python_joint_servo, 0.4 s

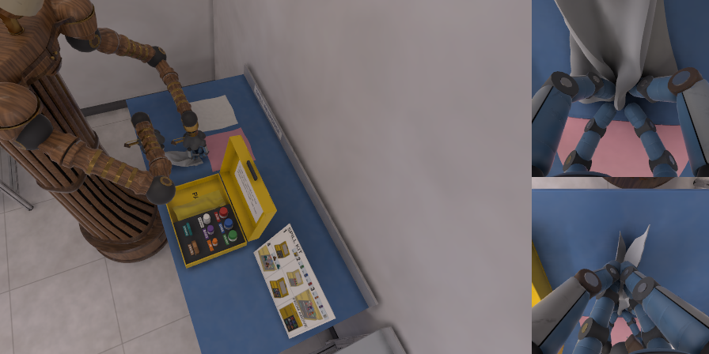R joints 15 68 -119 128 49 -83 49, 323 67 946, 7 4 -100, 30 95 6, 6, tips 0 -10 183, 9 1 183, 0 15 181, -11 0 184. L joints 66 49 -118 113 39 -79 40, 510 164 840, 9 -8 -99, -94 32 -12, 28, tips 0 26 176, 21 0 175, 0 -22 175, -21 0 175. Torso joints 513. Base. Camera 793 -830 2392, 6 50 -86, 99 7 11
right.servo_j([0.260, 1.184, -2.083, 2.237, 0.864, -1.451, 0.862])
right.gripper.move(0.006)
right.move_thumb(0.000, -0.010, 0.183)
right.move_index(0.009, 0.001, 0.183)
right.move_middle(0.000, 0.015, 0.181)
right.move_ring(-0.011, 0.000, 0.184)
left.servo_j([1.155, 0.851, -2.056, 1.969, 0.684, -1.386, 0.702])
left.gripper.move(0.028)
left.move_thumb(0.000, 0.026, 0.176)
left.move_index(0.021, 0.000, 0.175)
left.move_middle(0.000, -0.022, 0.175)
left.move_ring(-0.021, 0.000, 0.175)
torso.move(0.513)
base.move(0.000, 0.000, 0.000)

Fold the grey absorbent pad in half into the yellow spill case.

right.servo_j([0.260, 1.183, -2.083, 2.240, 0.862, -1.454, 0.865])
right.gripper.move(0.000)
right.move_thumb(0.000, 0.004, 0.175)
right.move_index(-0.007, 0.000, 0.175)
right.move_middle(0.000, 0.001, 0.173)
right.move_ring(0.008, 0.000, 0.175)
left.servo_j([1.149, 0.850, -2.049, 1.975, 0.683, -1.404, 0.715])
left.gripper.move(0.023)
left.move_thumb(0.000, 0.024, 0.176)
left.move_index(0.019, 0.000, 0.175)
left.move_middle(0.000, -0.019, 0.175)
left.move_ring(-0.019, 0.000, 0.175)
